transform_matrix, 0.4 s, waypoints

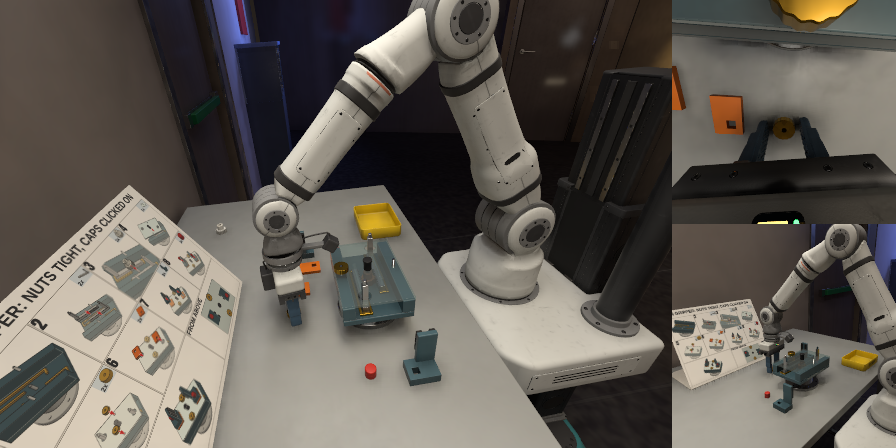R 528 47 15, 0 0 -100, -15 99 0, 39. Base. Camera 481 508 474, -9 -86 -51, -99 14 -6
matrix: -0.989 -0.146 -0.004 0.528 -0.146 0.989 0.004 0.047 0.003 0.004 -1.000 0.015; gripper: 0.039
base: 0.000 0.000 0.000

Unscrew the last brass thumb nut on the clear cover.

matrix: -0.976 0.217 -0.002 0.524 0.217 0.976 0.005 0.047 0.003 0.004 -1.000 0.070
